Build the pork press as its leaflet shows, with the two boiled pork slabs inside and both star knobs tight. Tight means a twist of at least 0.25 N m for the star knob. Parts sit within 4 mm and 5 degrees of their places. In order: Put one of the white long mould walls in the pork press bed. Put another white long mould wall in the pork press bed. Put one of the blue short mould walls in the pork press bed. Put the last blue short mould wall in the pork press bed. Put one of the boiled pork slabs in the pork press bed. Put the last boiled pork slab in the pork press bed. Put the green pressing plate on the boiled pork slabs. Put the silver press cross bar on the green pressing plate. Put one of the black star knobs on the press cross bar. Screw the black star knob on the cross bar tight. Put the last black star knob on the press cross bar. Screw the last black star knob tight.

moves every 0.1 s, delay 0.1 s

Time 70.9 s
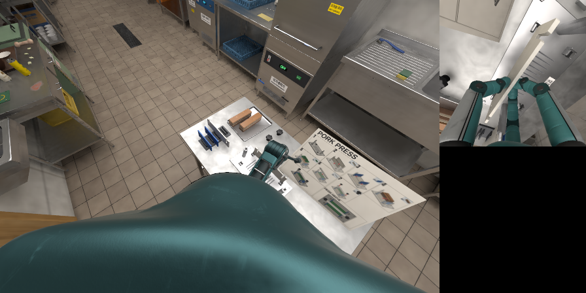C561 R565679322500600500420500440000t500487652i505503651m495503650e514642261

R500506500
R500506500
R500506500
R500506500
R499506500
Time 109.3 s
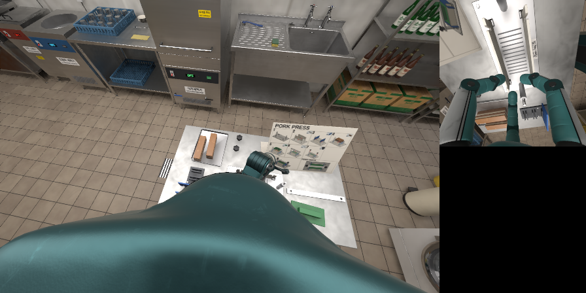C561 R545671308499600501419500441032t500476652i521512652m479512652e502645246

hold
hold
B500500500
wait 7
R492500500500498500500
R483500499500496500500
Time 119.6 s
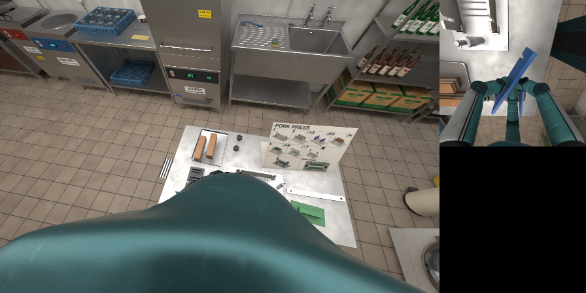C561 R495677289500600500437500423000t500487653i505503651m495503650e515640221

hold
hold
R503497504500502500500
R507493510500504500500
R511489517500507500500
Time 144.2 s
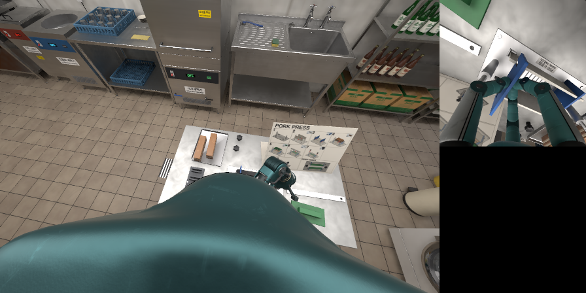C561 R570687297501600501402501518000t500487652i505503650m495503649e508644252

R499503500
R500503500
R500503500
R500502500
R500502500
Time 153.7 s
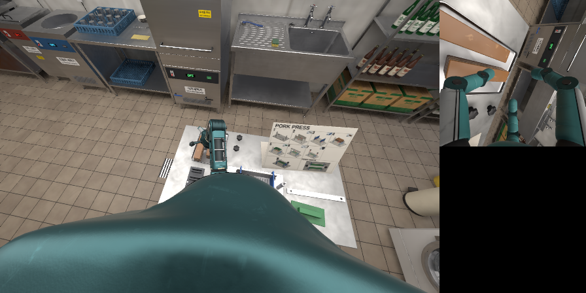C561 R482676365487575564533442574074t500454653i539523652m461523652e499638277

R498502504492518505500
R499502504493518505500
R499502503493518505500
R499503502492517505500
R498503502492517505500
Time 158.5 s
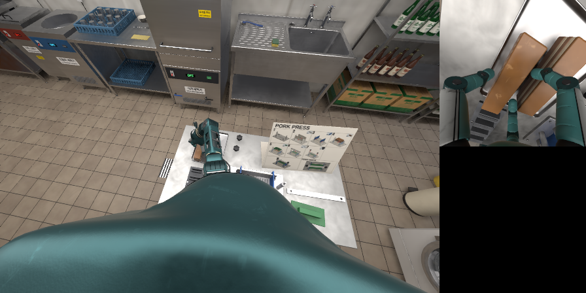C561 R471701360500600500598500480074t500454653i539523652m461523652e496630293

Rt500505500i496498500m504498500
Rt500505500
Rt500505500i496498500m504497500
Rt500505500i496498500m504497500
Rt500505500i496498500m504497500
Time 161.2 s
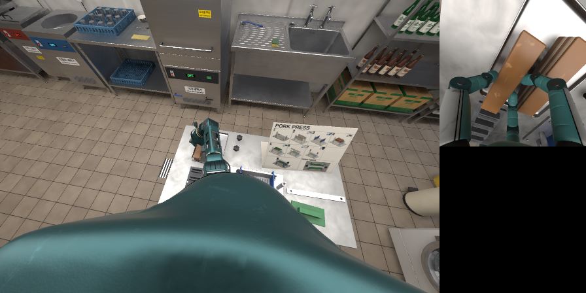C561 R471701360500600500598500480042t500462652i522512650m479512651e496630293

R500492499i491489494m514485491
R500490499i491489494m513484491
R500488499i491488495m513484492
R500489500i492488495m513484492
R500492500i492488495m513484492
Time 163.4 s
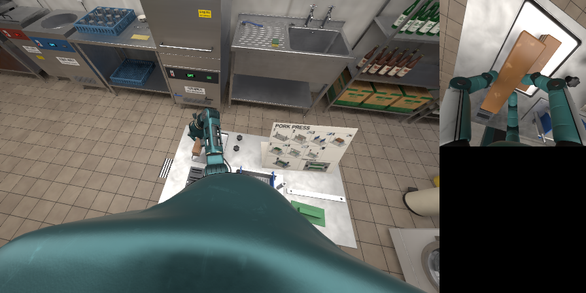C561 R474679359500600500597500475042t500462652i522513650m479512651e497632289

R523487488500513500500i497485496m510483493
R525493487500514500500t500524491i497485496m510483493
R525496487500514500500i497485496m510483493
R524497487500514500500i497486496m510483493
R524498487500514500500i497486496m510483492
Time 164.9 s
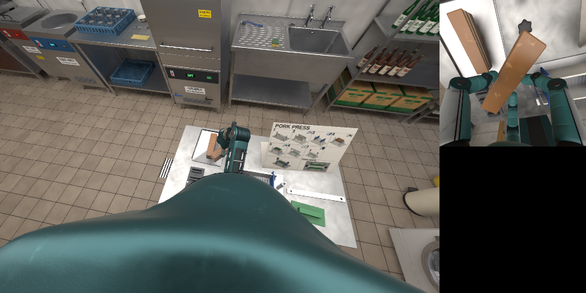C561 R511675339500600501555501417042t500462652i522513650m479512651e506642265

R527499485500514500500i498486497m510483493
R527500483500514500500i498486497m510483493
R526500482500513499500i498486497m510483493
R526500482499512499500i498486497m510483493
R525499482500512500500i498486497m510483493
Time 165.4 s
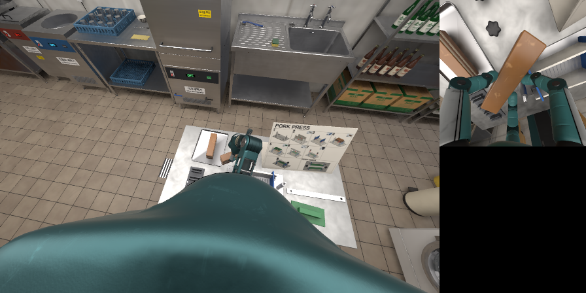C561 R525675331500600500534500406042t500462652i522513650m479512651e507643258

R526499482500513500500i498486497m510483493
R526500482500513500500i498486497m510483493
R526500483500513499500i498486497m510483493
R525500482500512500500i498486497m510483493
R526500482500512500500i498486497m510483493
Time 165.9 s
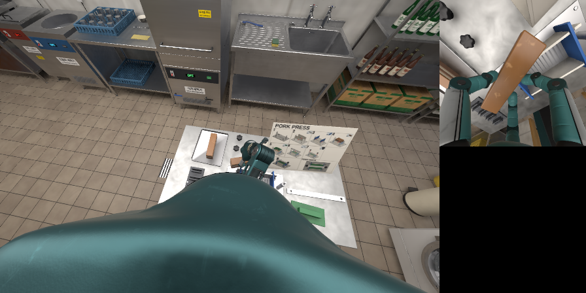C561 R538675322500600501512501401042t500462652i522513650m479512651e507644253

R526500482500512500500i498486497m510483493
R525500482500513499500i498486497m510483493
R523501481500513499500i498486497m510483493
R517508481499511499500i498486497m510483493
R510516481499510500500i498486497m510483493
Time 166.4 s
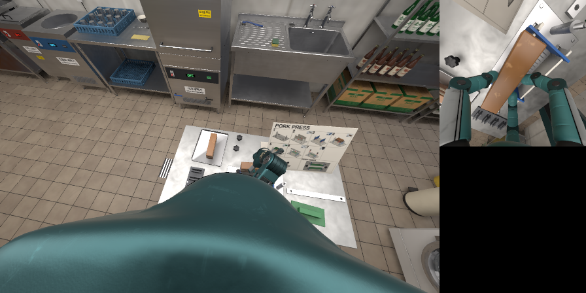C561 R550677312500600500490500400042t500462652i522513650m479512651e506644250

R504517484500507500500i498486497m510483493
R500513488500505500500i498486497m510483493
R499507494i498486497m510483493
R499502498500501499500i498486497m510483493
Ri498486497m510483493
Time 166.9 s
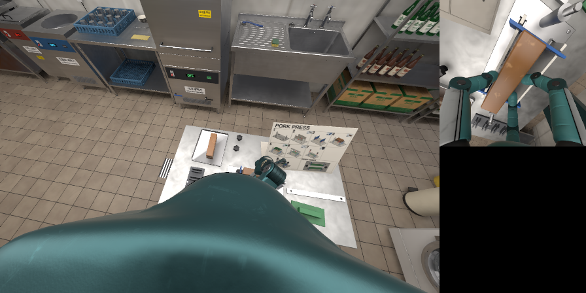C561 R551683307500600500482500402042t500462652i522513650m479512651e502645246

Ri498486497m510483493
R500499500i498486497m510483493
Ri498486497m510483493
Ri498486497m510483493
Ri498486497m510483493
Ri498486497m510483493
Ri498486497m510483493
Ri498486497m510483493
R499501499i498486497m510483493
R498503497i498486497m510483493
R498504497i498486497m510483493
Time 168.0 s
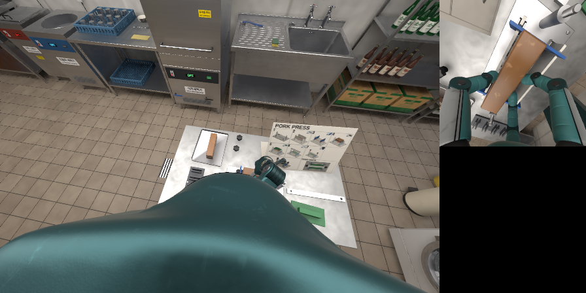C561 R551684307500600500482500402042t500462652i522513650m479512651e502645245

R499504498i498486497m510483493
R500504500i498486497m510483493
R500504500i498486497m510483493
R500504500i498486497m510483493
R499504500i498486497m510483493
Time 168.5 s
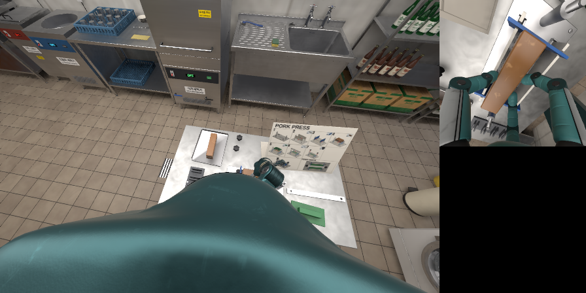C561 R550686307500600500482500402042t500462652i522513650m479512651e501645244

R500503500i498486497m510483493
R500502500i498486497m510483493
R500502500i498486497m510483493
R499502500i498486497m510483493
R500502500i498486497m510483493
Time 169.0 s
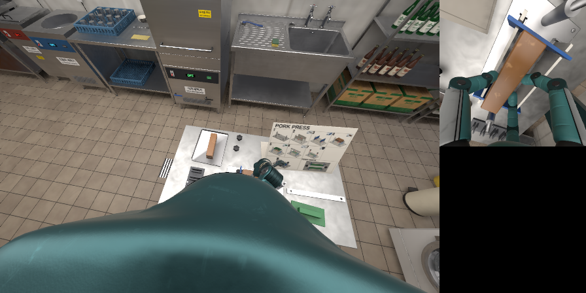C561 R550688307500600500482500402042t500462652i522513650m479512651e501645244

R500502500i498486497m510483493
R500501500i498486497m510483493
R500501499i498486497m510483493
R500502499i498486497m510483493
R500502499i498486497m510483493
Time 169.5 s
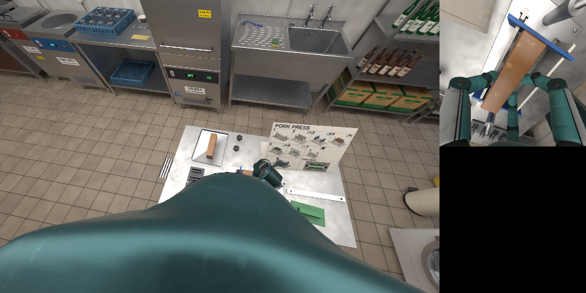C561 R550690307500600500482500402042t500462652i522513650m479512651e500645244

R499502500i498486497m510483493
R499502500i498486497m510483493
Ri498486497m510483493
R500500499i498486497m510483493
R500500499i498486497m510483493
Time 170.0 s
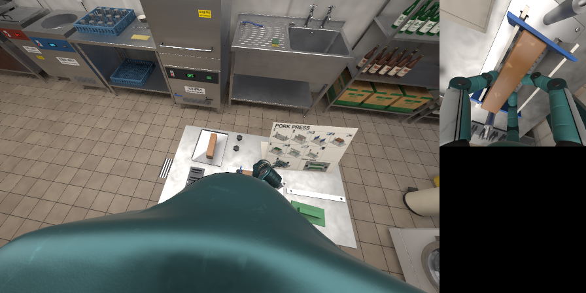C561 R550691307500600500482500402042t500462652i522513650m479512651e500645243

Ri498486497m510483493
Ri498486497m510483493
Ri498486497m510483493
Ri498486497m510483493
Ri498486497m510483493
Ri498486497m510483493
Ri498486497m510483493
Ri498486497m510483493
R500500501i498486497m510483493
R500502502i498486497m510483493
R500501502i498486497m510483493
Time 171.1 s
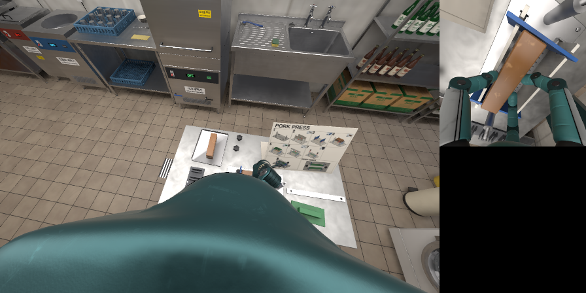C561 R550692307500600500482500402042t500462652i522513650m479512651e500645244

Ri498486497m510483493
Ri498486497m510483493
Ri498486497m510483493
Ri498486497m510483493
Ri498486497m510483493
Ri498486497m510483493
Ri498486497m510483493
R500500500t500520494i497491498m510489495
Rt500508498i499496499m503495498
Rt500499500i501500500m499500500
Rt500499500
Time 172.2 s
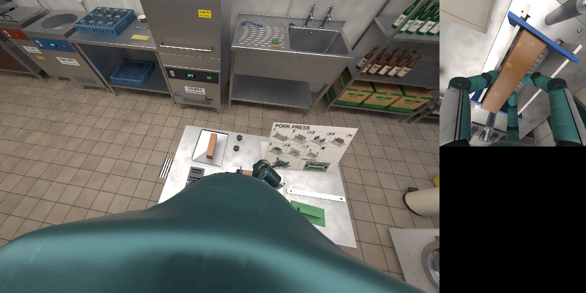C561 R550692307500600500482500402043t500461652i522513650m478512651e500645244

Rt500499500i502501500m498501500
Rt500499500i502501500m498501500
Rt500496500i506503501m495503500
Rt500493500i512507502m486508501
Rt500495500i512507502
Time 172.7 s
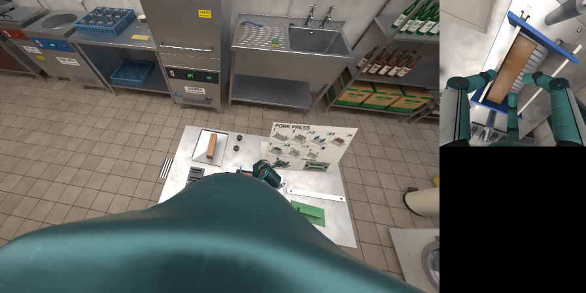C561 R550692307500600500482500402055t500456653i528516651m472516652e500645244

Rt500499500m490506501
Rt500502500i505503501
hold
Rm499501500
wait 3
R500499500t500505500i495497500m504497500
R499497500t500511500i491495500m509495500
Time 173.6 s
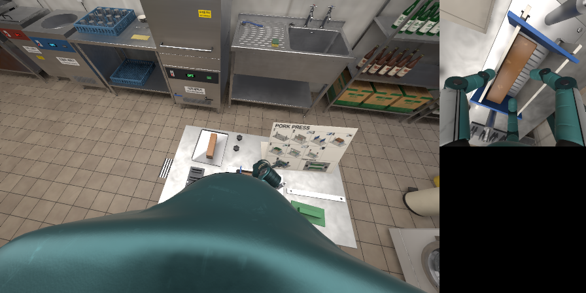C561 R550692307500600500482500402071t500456653i537522653m462522652e500645244

R494497502t500512500i489494500m510494500
R487498503t500512500i489494500m511494500
R481499504t500512500i489494500m511494500
R480500504t500512500i489494500m511494500
R482502504t500512500i489494500m511494500
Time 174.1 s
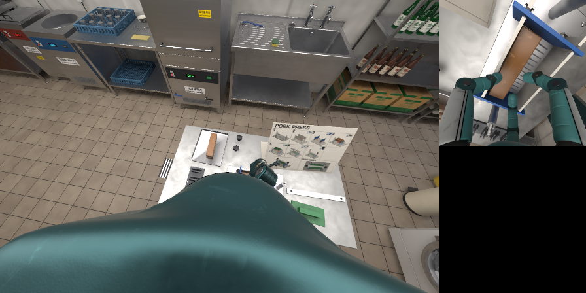C561 R545691308501600500482500402037t500474653i523513653m476514653e498645241

R485505504t500512500i489494500m511494500
R491508503t500504499i495497498m505497498
R497508502t500510495i487493493m512493493
R500507500t500502500i498499500m503498500
R501506500t500506498i493496497m507496497
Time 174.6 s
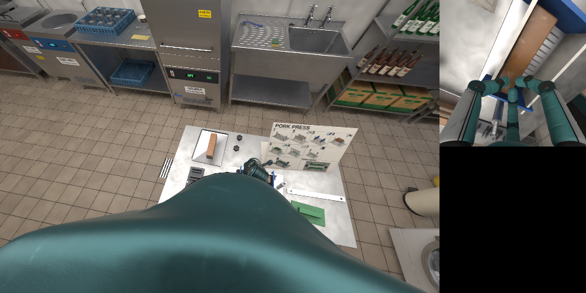C561 R540694310501600500482500402005t500488650i509505650m490506649e497644239

Rt500510496i488493493m512493494
Rt500498501i502501501m498501501
Rt500502499i496498498m504498498
Rt500496502i504503503m496502503
R500500500t500501499i498499499m502499499
R500501500t500505498i493496496m507496496
R500503500t500498502i503502502m498501502
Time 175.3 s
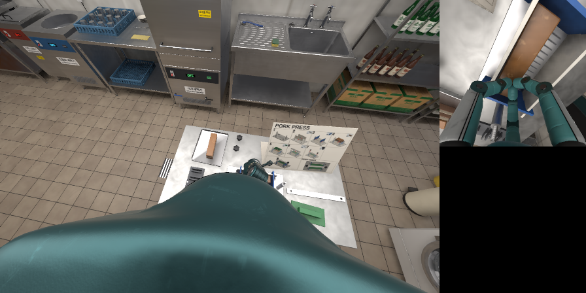C561 R540696310500600500482500402001t500491650i507504650m493504650e497644239

R500504500t500497502
R499504500m496502502
R499504499i502501501
R499504499t500498501i502501501
Rm498501501
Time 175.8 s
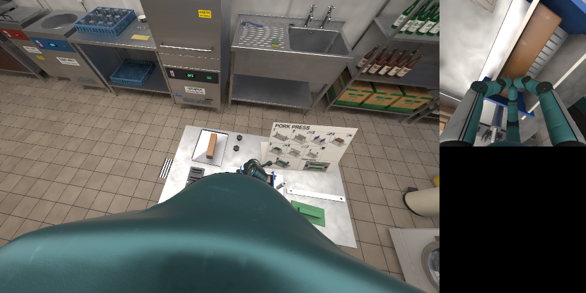C561 R540697310501600501482501402006t500489652i509505652m490506652e497644239

Rm498501501
R500504499t500498501i503502501
hold
Rt500497502m497502502
R501503500i503502502
hold
R501504500
R501504500t500496502
R502504500
hold
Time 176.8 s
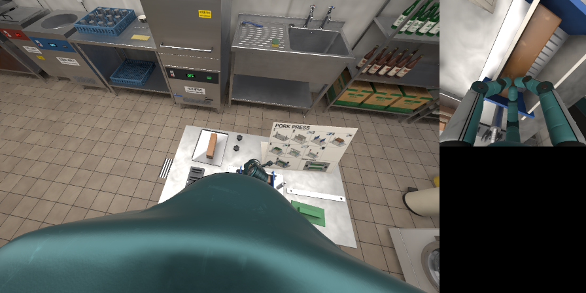C561 R541697310500600501482501402008t500488653i511506652m489506652e498644240

R502504501t500496501
R502503501
R503503501
hold
hold
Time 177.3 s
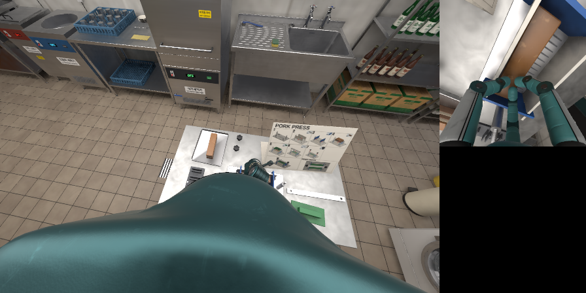C561 R541696311500600501482501402011t500486653i511506653m488507653e498644241

hold
Rt500499501m500500501
Rt500500501
hold
Rt500501500m501500501
Rm501500500
Rt500501499
hold
Ri501500500
R502503500i501500500
Ri500500499
R502503500i499500500
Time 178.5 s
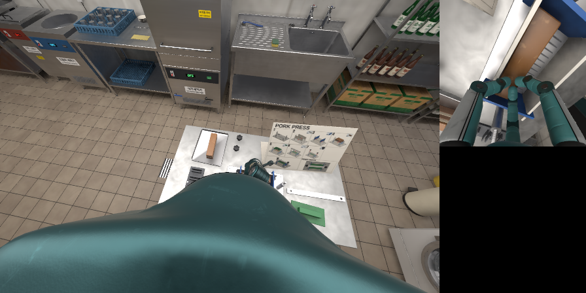C561 R542696311500600500482501402009t500487652i512507652m489506653e498645241

R502503500
R503503500
hold
R502504500
hold
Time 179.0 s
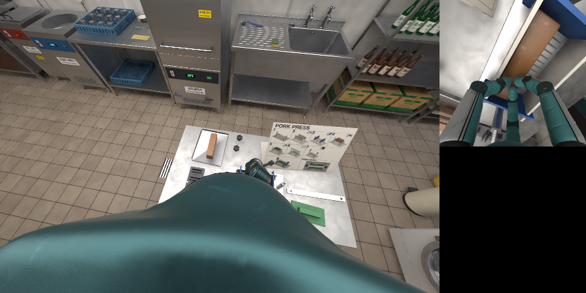C561 R542697311500600500482501402008t500487652i511506652m489506652e499645241

R501503500
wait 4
R501493500
R501485500
R501472501
R500465500m501500499
R500474500
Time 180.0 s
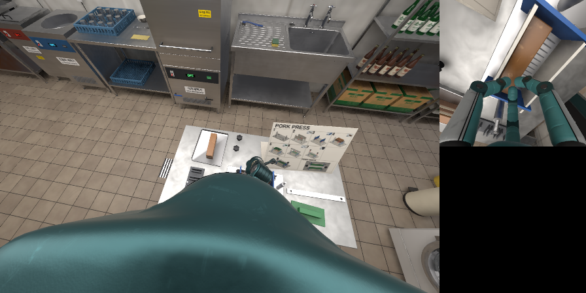C561 R542687310501600500482501402009t500487652i511506653m489506653e499645242

R500490500
hold
hold
hold
hold
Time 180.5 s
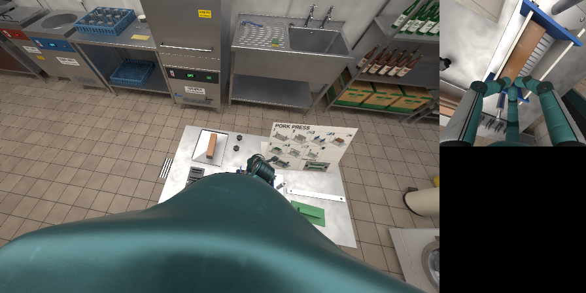C561 R542684311500600500482500402008t500487652i511506653m490506652e500645243

R493486506500495500500t500494500i505503500m495503500
R486475513500490500500t500489500i510506500m490506500
R480477519500486500500t500484500i514508500m486508500
R477489522500484501500t500483500i516509500m484509500
R476496523500482501500t500482500i517510500m483510500
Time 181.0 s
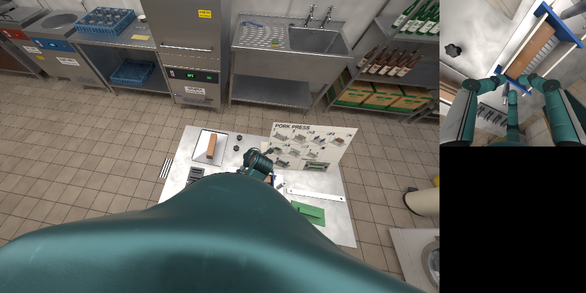C561 R535676317500600500500500400037t500472653i523513652m477513652e503645248

R477499523500482500500t500483500i516509500m483510500
R476501522500482500500t500488500
R476501522500483501500
R476500522500483501500
R476500523500482500500
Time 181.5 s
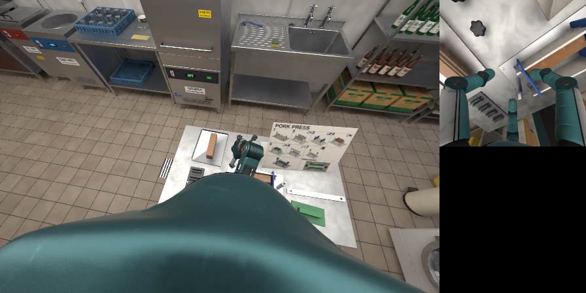C561 R523676329500600500531500405073t500455653i538522653m461523652e506644255

R476500523500482500500
R478501522500482501500
R478501521500483501500
R478502521500483501500
R479503520500482501500
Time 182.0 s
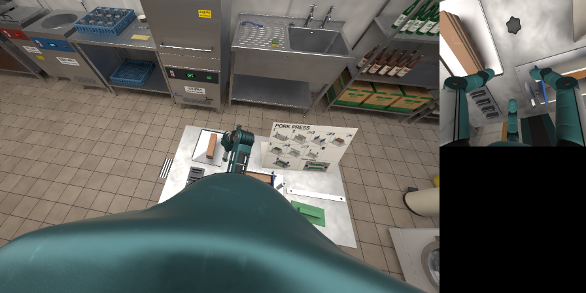C561 R511677340500600499559499419074t500455653i539522652m460523652e507642266

R480504520500482501500
R482505520501483500500
R483505520501483500500
R484506519500482501500
R484506520500482501500
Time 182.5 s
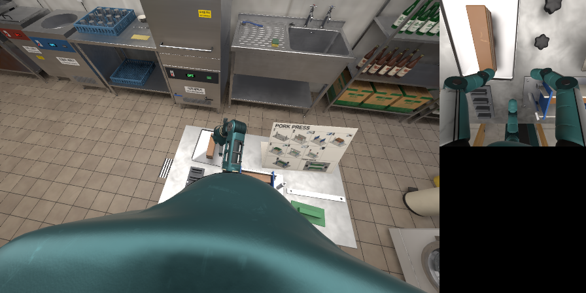C561 R502680350500600499581499441074t500455653i539522652m460523652e506638277

R484506520500482500500
R483506520501483500500
R483505519501483500500
R482506519500483501500
R483511518500483501500
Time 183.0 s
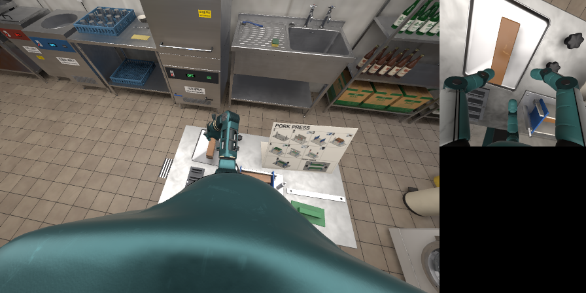C561 R493683360500600499595500469074t500455653i539522652m460523652e505632290

R486517517500485500500
R492521510500490500500
R497520503
R500513499
hold
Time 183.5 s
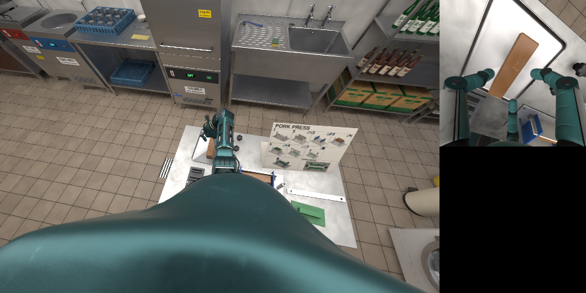C561 R489692364500600499599500484074t500455653i539522652m460523652e504627296

hold
hold
hold
hold
hold
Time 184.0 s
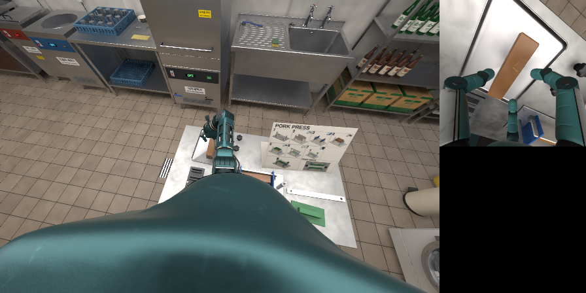C561 R489692365500600499599500484074t500455653i539522652m460523652e504627296

R500503500501500500500
R499507501
R499513501
R499516502
R499517502
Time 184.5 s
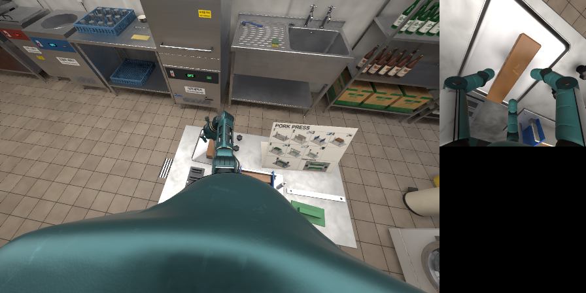C561 R489696365500600500599500483074t500455653i539522652m460523652e504627297

R499516502501501500500
R500513500
R500509499
R501505500
hold
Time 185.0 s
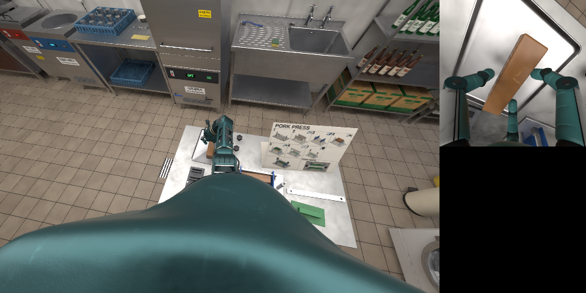C561 R489702365500600501598500483074t500455653i539522652m460523652e504626299

hold
hold
Rt500505500i496497500m504498501
hold
Rt500505500m504498500
Rt500505500i496497500m505497500
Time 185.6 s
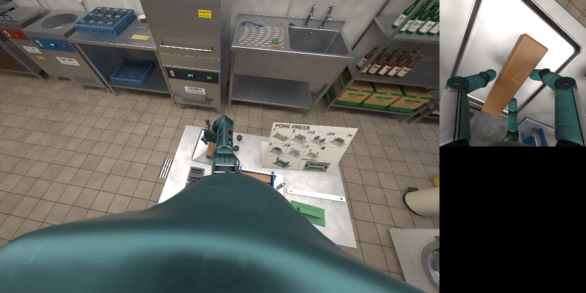C561 R489702365500600501598500483066t500459653i535520653m464521653e504626299

Rt500505500i496497500m505497500
Rt500505500i495497500
Rt500505500i500500499m505497500
Rt500501500i501501500m505497500
hold
Rt500500499m506497499
Rm506496499
hold
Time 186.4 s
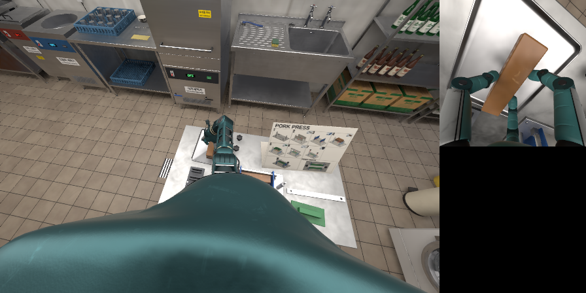C561 R489702365500600501598500483059t500462653i534520653m469518653e504626299

Rm506496499
Rt500501500i499500500m502499499
Rt500508498i490494497m511494496
Rt500516495i480489493m520488491
Rt500522493i475486490m527484488
Ri481489492m523486489
Rt500524492i485491494m519488491
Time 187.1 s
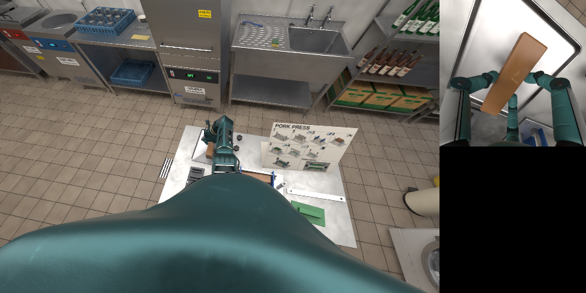C561 R489702365500600501598500483044t500463652i524514650m477513651e504626299

Rt500522493i484491493m520488490
hold
hold
R499497500
R499495500
R499492500
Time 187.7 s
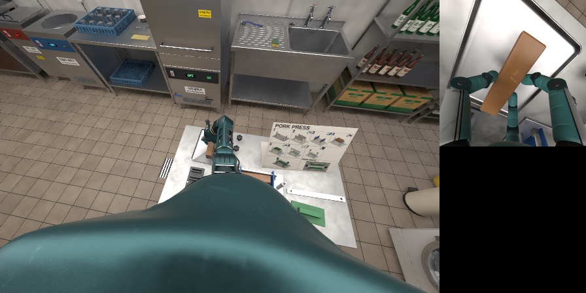C561 R489702365500600501598500483041t500462653i521512649m479512650e504626298

R500490499i487492494m518490491
R500487499
R500483500
R500476501
R501470501
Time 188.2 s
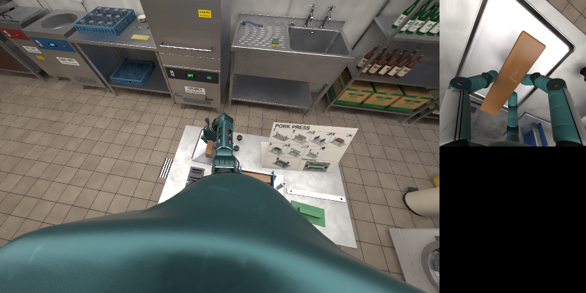C561 R489696365500600501598500483041t500462653i521512649m479512650e503627296

R501468500
R502469499500501500500
R506471494499504500500
R510474490499508501500
R514481486500511501500
